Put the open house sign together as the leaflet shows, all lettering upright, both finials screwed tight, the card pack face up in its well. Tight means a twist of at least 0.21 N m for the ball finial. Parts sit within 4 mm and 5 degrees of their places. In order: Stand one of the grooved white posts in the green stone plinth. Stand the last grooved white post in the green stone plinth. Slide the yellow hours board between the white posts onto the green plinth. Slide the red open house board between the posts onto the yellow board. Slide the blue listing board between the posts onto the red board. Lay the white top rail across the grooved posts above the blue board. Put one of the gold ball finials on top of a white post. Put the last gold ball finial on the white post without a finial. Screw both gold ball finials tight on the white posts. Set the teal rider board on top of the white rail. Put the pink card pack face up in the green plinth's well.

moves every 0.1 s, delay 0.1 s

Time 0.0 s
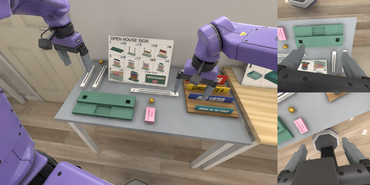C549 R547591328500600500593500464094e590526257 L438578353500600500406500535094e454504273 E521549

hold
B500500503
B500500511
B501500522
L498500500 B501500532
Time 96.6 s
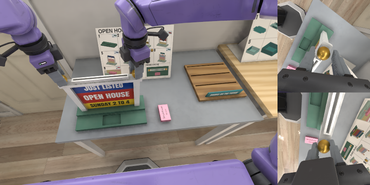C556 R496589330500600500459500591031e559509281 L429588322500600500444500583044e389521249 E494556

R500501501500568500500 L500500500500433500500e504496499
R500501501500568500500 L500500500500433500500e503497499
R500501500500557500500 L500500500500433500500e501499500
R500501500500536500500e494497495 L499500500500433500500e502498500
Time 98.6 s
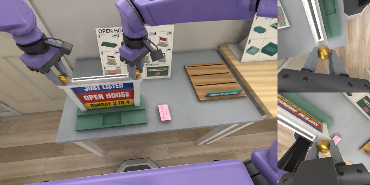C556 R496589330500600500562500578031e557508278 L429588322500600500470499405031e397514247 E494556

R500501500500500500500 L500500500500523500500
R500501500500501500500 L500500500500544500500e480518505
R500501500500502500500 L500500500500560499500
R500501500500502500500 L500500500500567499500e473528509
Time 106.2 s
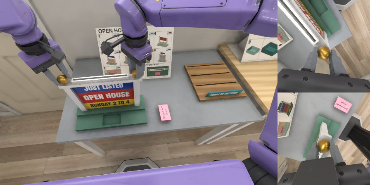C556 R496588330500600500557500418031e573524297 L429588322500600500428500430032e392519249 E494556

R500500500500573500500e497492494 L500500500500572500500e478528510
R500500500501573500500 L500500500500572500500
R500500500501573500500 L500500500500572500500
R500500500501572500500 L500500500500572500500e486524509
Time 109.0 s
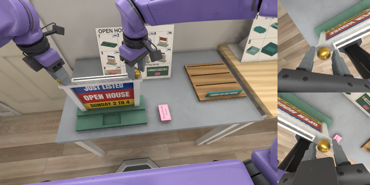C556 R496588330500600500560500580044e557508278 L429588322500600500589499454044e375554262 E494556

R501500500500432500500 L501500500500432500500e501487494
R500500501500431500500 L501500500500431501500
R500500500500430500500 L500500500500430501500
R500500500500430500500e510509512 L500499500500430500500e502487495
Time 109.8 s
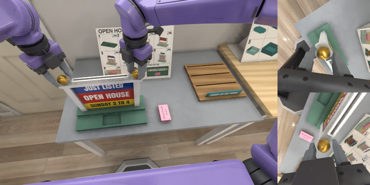C556 R496589330500600500419500559044e566515288 L429588322500600500545500589044e376545258 E494556

R500499500500430500500 L500500500500431500500
R500500500500431500500 L500500500500431500500
R500500500500431501500 L500500500500430500500e507483494
R500500500500430501500 L500499500500430500500
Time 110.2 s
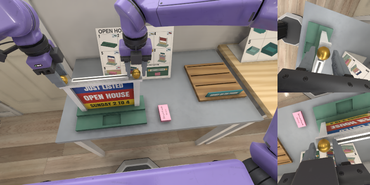C556 R496589330501600500401500483044e569518292 L429589322500600500468500595044e378540256 E494556

R501500500500430501500e505506505 L500499500500430500500
R500500500500430500500 L500499500500430500500
R500500500501430500500 L500500499500430500500e511480493
R500500500500430500500 L500500499500431500500
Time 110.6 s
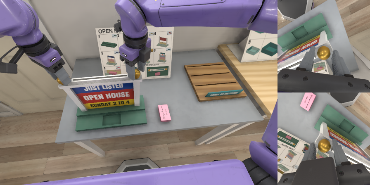C556 R496589330500600500444500417044e571521294 L429588322500600500409500542044e381533253 E494556

R500500500500430500500 L499500500500431500500
R500500500500431500500 L500499500500431500500e517476492
R500500500500431500500 L500499500500430500500
R501500500500430500500 L500499500500430500500e521476492
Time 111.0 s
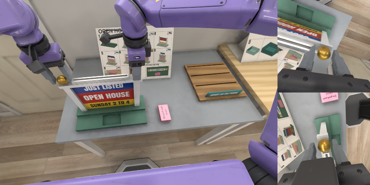C556 R496589330500600500520500402044e572523296 L429588322500600500407500464044e386525251 E494556

R500499500500430500500 L500499500500430500500
R500500500500430500500 L500500500500430500500e526475491
R500500500500430500500 L500500500500430500500
R500500499500430500500 L500500500500431500500e532475492
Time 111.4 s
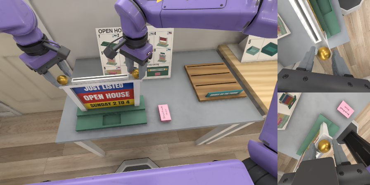C556 R496588330500600500584500446044e573525297 L429588322500600499461499408044e394517248 E494556

R500500500500442500500 L499499500501443500500
R500500500500464500500 L499499500501464500500
hold
hold
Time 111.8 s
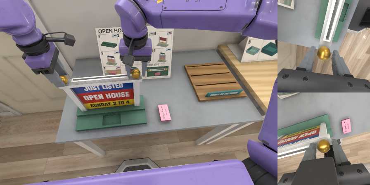C556 R496588330500600500600500503044e574526298 L429588322500600500520500402044e403510246 E494556

L500500500500499500500
hold
R501500500500500500460 L501500500500500500460
R501500500500500500460 L500500500500500500460
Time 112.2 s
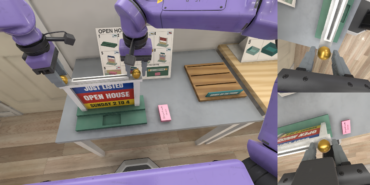C556 R496588330500600500600500505044e574526298 L429588322500600500522500402044e404509246 E494556

R500500500500500500460 L500500500500500500461
hold
R500500500500503500500 L500500500500504500500
R500500500500523500500 L500500500500523500500e486509503
R500500500500545500500 L500500500500545500500
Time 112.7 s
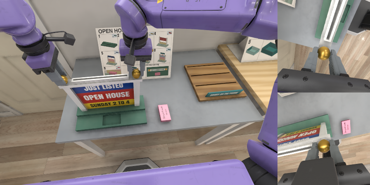C556 R496588330500600500600500505032e574526298 L429588322500600500521500402031e404509246 E494556

R500500500500562500500e497494495 L500500500500562500500e467524508
R500500500500569500500 L500500500500569500500
R500500500500572500500 L500500500500572500500e468530510
R500500499500572500500 L500500500500572500500
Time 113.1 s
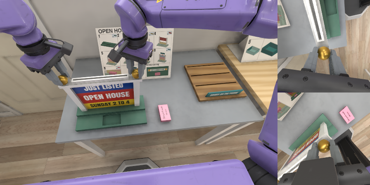C556 R496588330500600500586500448032e573525297 L429588322500600500463500407031e395516248 E494556

R500500500500572500500 L500500500500572500500e474529510
R500500500500572500500 L500500500500572500500
R500500500500573500500 L500500500500572500500e480527510
R500500500500573500500 L500500500500572500500
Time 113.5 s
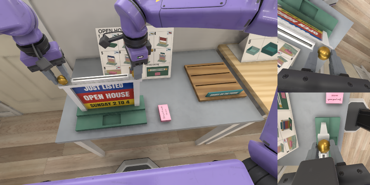C556 R496588330500600500520500402032e572523296 L429588322500600500406500465031e386525250 E494556

R500500500500573500500e496492493 L500500500500572500500e485525509
R500500500500573500500 L500500500500572500500
R500500500501572500500 L500500500500573501500e489523509
R500500500501572500500 L500500500500573501500
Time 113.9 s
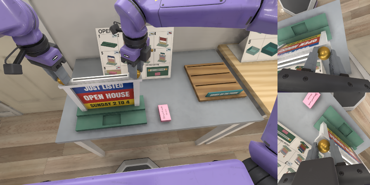C556 R496589330500600500440500420032e571521294 L429588322500600500411500546031e381533253 E494556

R500500500500572500500 L500500500500572500500
R501500500500573500500e494491491 L500500500500572500500
R501500500500573500500 L500500500500572500500
R500500500500573500500 L500500500501572500500e494519507
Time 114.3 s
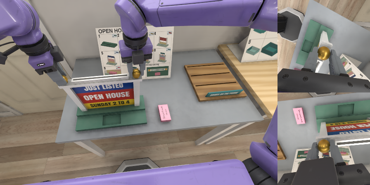C556 R496589330500600500401500490032e569518292 L429588322500600500474500597031e378539256 E494556

R500500500500572500500 L500500500501572500500
R500500500500572500500 L500500500500572500500
R500500500500573500500 L500500500500573500500
R500500500500573499500e487488486 L500500500500573500500e496517506
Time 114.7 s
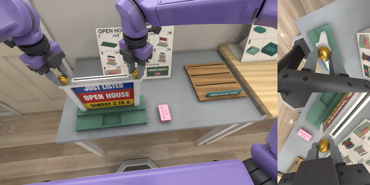C556 R496589330500600500426500567032e567515289 L429588322500600500554500584031e376545258 E494556

R500500500500573499500 L500500500500573500500
R500500500500572499500 L500500500500572499500
R501500500500572500500 L500500500500572499500
R501500500500570500500 L500500500500570500500e498516506
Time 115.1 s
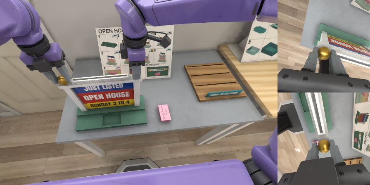C556 R496589330500600500500500600032e563512284 L429589322500600500599500517031e375550260 E494556

R501500500500561500500 L501500500500561500500
R501500500500548500515e485492486 L501500500500548500514
R500500499500530499512 L500500500500530500513
R500499500500515500500
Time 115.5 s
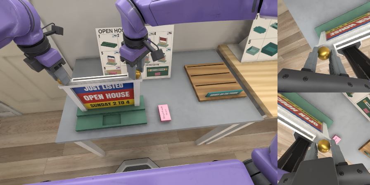C556 R496589330500600500566500575047e559509280 L429589322500600500585500447031e375555262 E494556

hold
R500500500500498500500 L500500500500498500500
R500500500500478500500 L501500500500478500500
R500500500500456500500 L500500500500456500500
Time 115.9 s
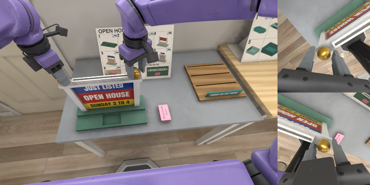C556 R496589330500600500575500567044e557508278 L429589322500600500578500437044e375555262 E494556

R500500500500440500500 L500500500500440500500
R501500500500433500500 L500500500500433500500e501487494
R501500500500431500500 L501499500500431500500
R500500500500431500500 L500499500500431500500
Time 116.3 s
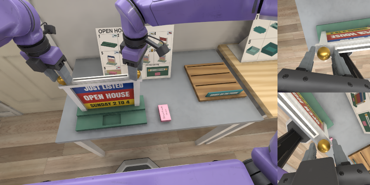C556 R496589330500600500526500597044e561510282 L429589322500600500599500490044e375552261 E494556

R500500500500430500500 L500499500500430500500e502487494
R500500500500430500500 L500500500500430500500
R500500500500430500500e509508510 L500500500500430500500
R500499500500431500500 L500500500500430500500
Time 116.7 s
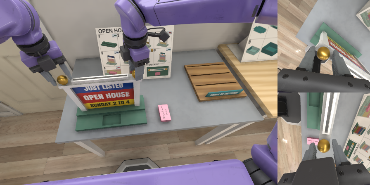C556 R496589330500600500449500586044e566514287 L429588322500600500576500564044e376547259 E494556

R500500500500431500500 L500500500500430500500e503486494
R500500499500430500500 L500500499500431500500
R500500500500430500500 L500500500500431500500
R500500500500430501500 L500499500500431500500e506483494
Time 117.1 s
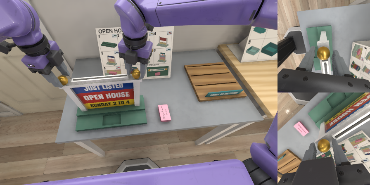C556 R496589330500600500403500523044e568517291 L429589322500600500507500600044e377542257 E494556

R500500500500430501500 L500499500500430500500
R501500500500430500500 L500499500500430500500e508482494
R501500500500430500500 L500500500500430500500
R500500500500430500500 L500500500500430500500e511480493
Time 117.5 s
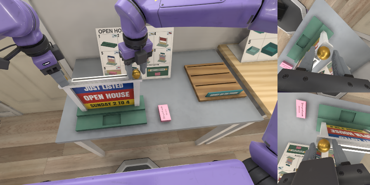C556 R496589330500600500416500446044e571520294 L429589322500600500433500574044e379536255 E494556

R500500500500431500500 L500500499500430500500
R500500500500431500500e503504503 L500499499500430500500e513478492
R500500500500430501500 L500499500500431500500
R500500499500430500500 L500499500500431500500e517477492
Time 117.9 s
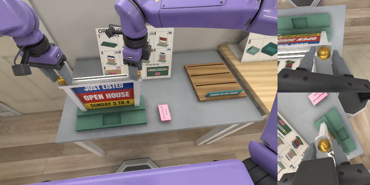C556 R496589330500600500480500402044e572523295 L429589322500600500400500503044e383529252 E494556

R500500500500430500500 L500500500500430500500
R500500500500430500500 L500500500500430500500e522475491
R500500500500430500500 L499499500500430500500
R500500500500430500500 L500499500500430500500e527474491
